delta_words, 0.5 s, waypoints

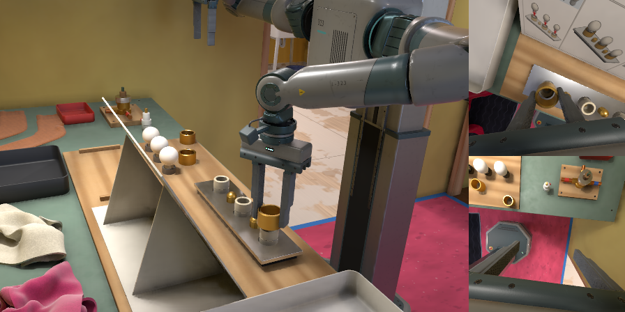R -94 264 1656, 0 100 0, -39 0 92, 128. L 93 475 828, 1 100 0, -84 1 54, 49. Base. Camera 567, 2 39 92, 100 -4 0

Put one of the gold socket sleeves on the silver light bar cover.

R right 0 L down 32 away 1 tipaway 0 close 6 B500500500
